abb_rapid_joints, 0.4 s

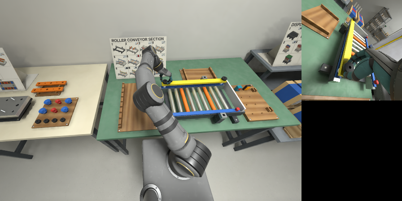R joints -46 57 -61 68 12 90 106, 521 20 939, 1 1 -100, -37 -93 -1, 27, tips 12 19 104, 20 59 105, 5 58 105. Torso joints 505. Base. Camera 11 154 1466, 57 -4 -82, -7 -100 0
MoveAbsJ [-46.5,56.6,-61.0,67.9,12.4,89.6,106.5], vmax, fine, tool0;
g_MoveTo 26.6;
Set_thumb [12.1,19.3,104.4];
Set_index [20.0,58.6,105.0];
Set_middle [5.1,58.4,105.3];
Set_torso [505.2];
Set_base [0.0,0.0,0.0];

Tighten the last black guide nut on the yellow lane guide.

MoveAbsJ [-37.5,62.3,-59.5,54.2,18.4,104.1,119.0], vmax, fine, tool0;
g_MoveTo 11.7;
Set_thumb [16.8,35.3,100.4];
Set_index [19.1,50.3,103.2];
Set_middle [5.0,50.0,102.4];
Set_base [0.1,0.0,0.0];
